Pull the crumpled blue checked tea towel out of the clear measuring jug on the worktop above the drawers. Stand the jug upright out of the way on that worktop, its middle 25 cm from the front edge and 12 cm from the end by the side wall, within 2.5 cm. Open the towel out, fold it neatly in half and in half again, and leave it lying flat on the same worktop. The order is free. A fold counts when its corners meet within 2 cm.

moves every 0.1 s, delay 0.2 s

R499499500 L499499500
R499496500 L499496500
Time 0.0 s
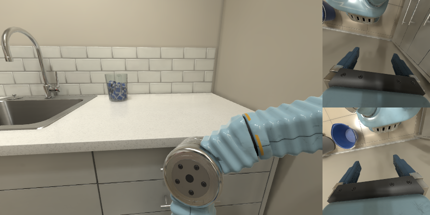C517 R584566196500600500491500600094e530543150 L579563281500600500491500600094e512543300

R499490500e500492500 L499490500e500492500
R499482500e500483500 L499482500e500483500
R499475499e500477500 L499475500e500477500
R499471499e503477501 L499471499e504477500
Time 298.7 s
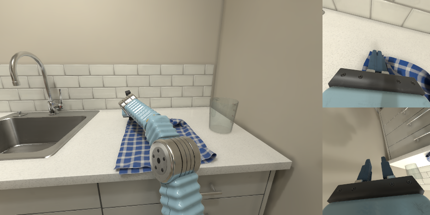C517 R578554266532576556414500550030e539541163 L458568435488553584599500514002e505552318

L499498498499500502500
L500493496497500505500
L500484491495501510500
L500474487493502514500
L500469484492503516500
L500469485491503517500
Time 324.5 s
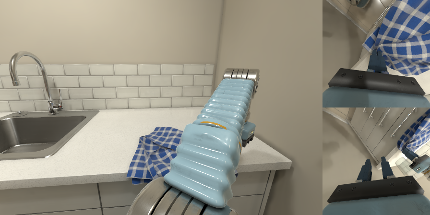C517 R569561285496569572424451543030e549543169 L547567336506599511440495580002e502540269

R488506523508499517500
R487505523509499517500
R488505522509499517500
R488505522509499517500
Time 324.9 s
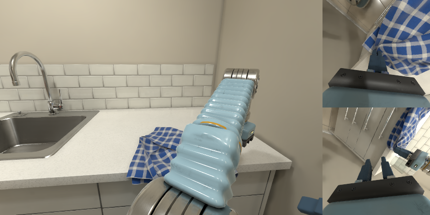C517 R564564295480557579439429535030e556546172 L547567336506599511440495580002e502540269

R489505522508499517500
R489505522508499517500
R489504522509499517500
R489505522509499518500
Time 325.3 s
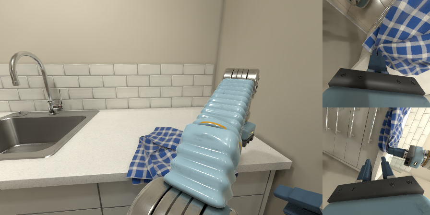C517 R560566304467542585457413526030e564550176 L547567336506599511440495580002e502540269

R489505522509499517500
R489504521508499517500
R490503520508500516500
R491503518507500515500
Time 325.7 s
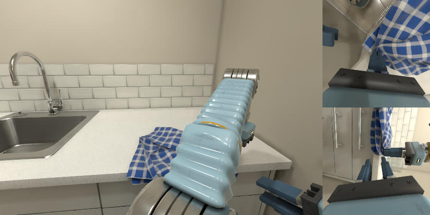C517 R555569314458523588479403515030e576558182 L547567336506599511440495580002e502540269

R494502513506499511500
R496501508505499508500
R498499503
R498499501
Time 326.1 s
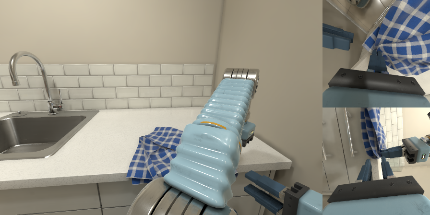C517 R553570320455508589496400507030e586568188 L547567336506599511440495580002e502540269

hold
hold
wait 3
R498502501500500500524
R498505504
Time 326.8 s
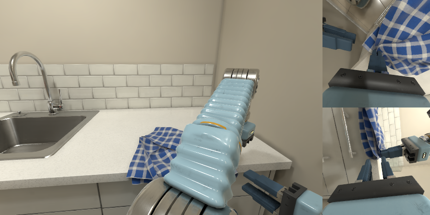C517 R553570320455507589497400506030e587569188 L547567336506599511440495580002e502540269

R497508506
R497508507
R495505508
R494501510
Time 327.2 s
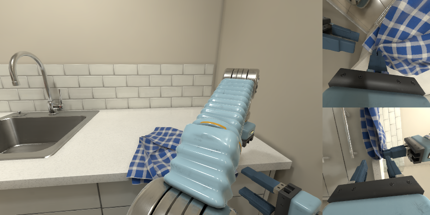C517 R552574323455507589497400506054e588572191 L547567336506599511440495580002e502540269

R492499513
R492498515500500500460
R492496511500500500460
R496494505500501500460
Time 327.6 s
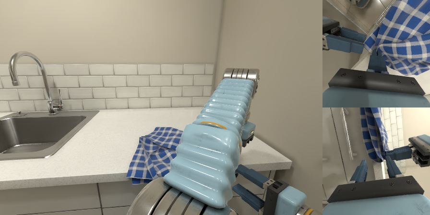C517 R549574328454507589497400506051e587572196 L547567336506599511440495580002e502540269

R498493501500501500464
R499492499
R499492499
R499494499
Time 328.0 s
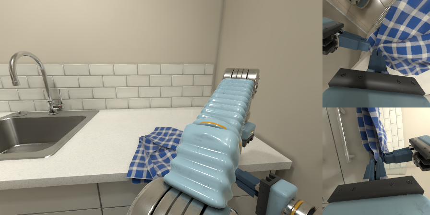C517 R549572330455507589497400506003e585571198 L547567336506599511440495580002e502540269

R499496499
hold
hold
hold
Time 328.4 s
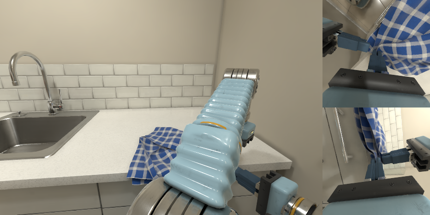C517 R548571329455507589497400506003e584570198 L547567336506599511440495580002e502540269

hold
L499495498501501499500
L500491497502502499500
L501485496505504498500
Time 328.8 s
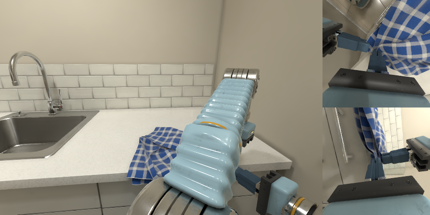C517 R549571329455507589497400506003e584570198 L547566336507599512440495580002e501540269

L502480495507506497500e498501492
L502479492507508497500
L502481490507509498500
L503486488505510499500
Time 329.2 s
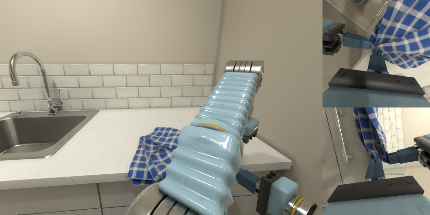C517 R549571329455507589497400506003e584570198 L548560334511598519446490584002e500541267

L503492486504511499500
L503497485502512500500
L503499484502512501500
L503501486501511502500
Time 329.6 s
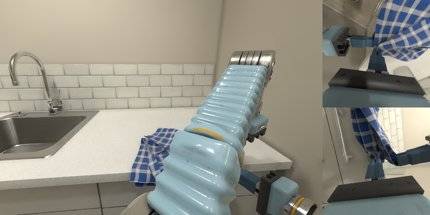C517 R549571330455507589497400506003e584570198 L550557329515596523459485590002e497542264

L502504488500510502500
L500506493498508502500
L499507497498506503500
L499507500498503503500
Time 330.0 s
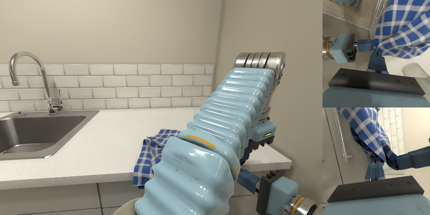C517 R549571330455507589497400506003e584570198 L551559325515597521473484595002e494543264

L499505501499502502500
hold
hold
hold
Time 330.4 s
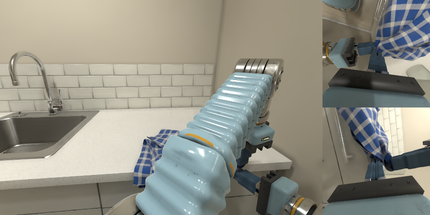C517 R549571330455507589497400506003e584570198 L551561325513597518477485596002e494542265

hold
hold
hold
hold
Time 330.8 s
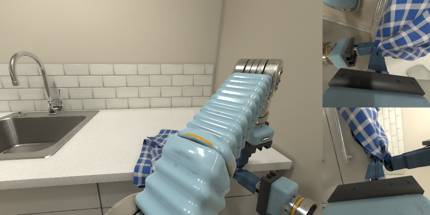C517 R549571330455507589497400506003e584570198 L551561325513597518477485596002e494542265

hold
hold
hold
L498498502
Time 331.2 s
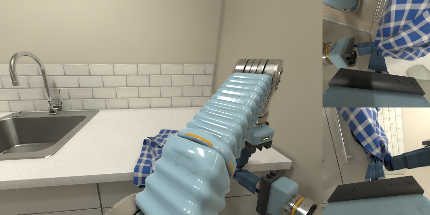C517 R549571330455507589497400506003e584570198 L551561325513597518477485596002e494542265

L496497507500499500500
L494496514500498501500
L492496519500497501500
L491497524500496501500
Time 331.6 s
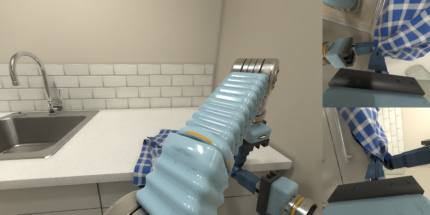C517 R549571330455507589497400506003e584570198 L550561329513598518475485596002e494542267

L489498527500495501500e510497512
L489500529500495502500
L489501529500495502500
L489502528500495502500
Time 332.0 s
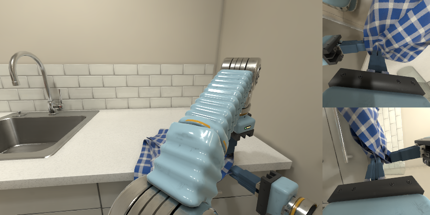C517 R549571330455507589497400506003e584570198 L546560339510598518470486594002e498541272

L490502525500496501500
L492501519500497501500
L495500513500498500500
L497499506
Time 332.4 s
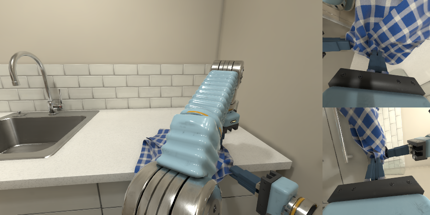C517 R549571329455507589497400506003e584570198 L542562350507598518465486593002e501540279

hold
hold
hold
hold
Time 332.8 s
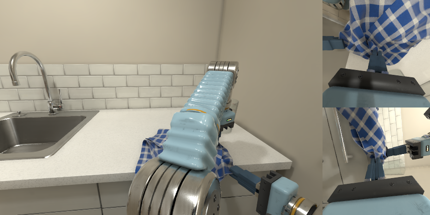C517 R549571329455507589497400506003e584570198 L542562352507598518464486592002e501540280

hold
hold
hold
hold
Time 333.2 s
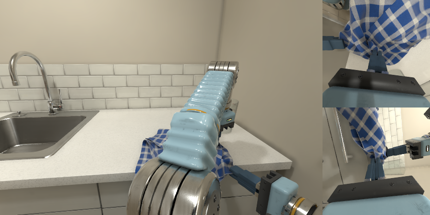C517 R549571329455507589497400506003e584570198 L542562352507598518464486592002e501540280

hold
hold
hold
L499500499499500501500
L499503499498500501524
